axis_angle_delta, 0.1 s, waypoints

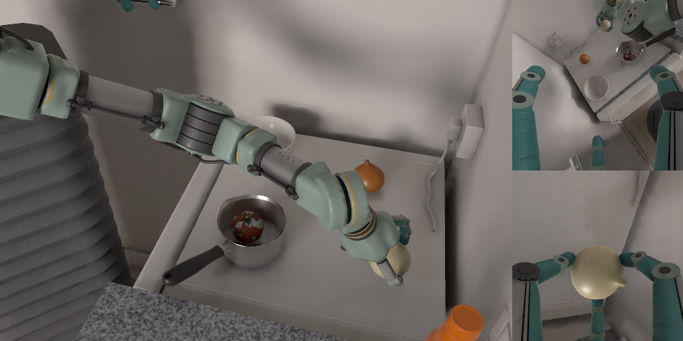R 579 -553 20, 53 -6 -85, 52 -77 37, 66, tips 0 -41 146, 35 20 146, -37 21 146. L 398 2 352, 39 -66 -65, -86 -51 1, 142, tips 0 82 147, 71 -41 147, -71 -41 147. Camera 103 -917 739, 36 64 -68, 87 -49 -1

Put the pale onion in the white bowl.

right position: 0.1 2.7 3.7; rotation: 0.05 -0.01 1.00 3.0; gripper: 5.3; thumb: 0.0 1.1 -0.2; index: -1.3 -0.7 -0.4; middle: 1.3 -0.8 -0.3
left position: 0.0 0.1 0.0; rotation: -0.73 -0.68 -0.02 0.1
